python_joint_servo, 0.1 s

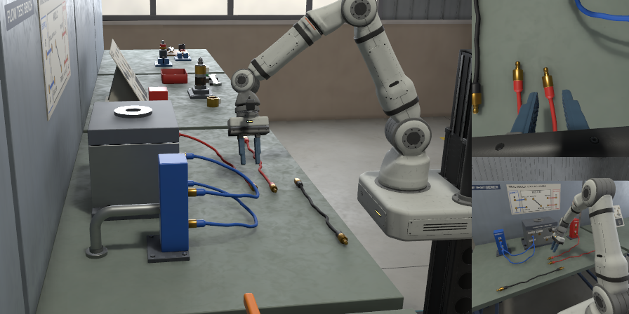R joints 5 21 110 30 57 -117, 536 50 80, -2 42 -91, 100 6 0, 30. Torso joints 426. Camera 784 1684 630, -12 -94 -31, -99 12 1
arm.servo_j([0.092, 0.367, 1.919, 0.521, 0.990, -2.046])
arm.gripper.move(0.030)
torso.move(0.426)

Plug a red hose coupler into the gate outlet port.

arm.servo_j([0.082, 0.367, 1.922, 0.526, 1.000, -2.072])
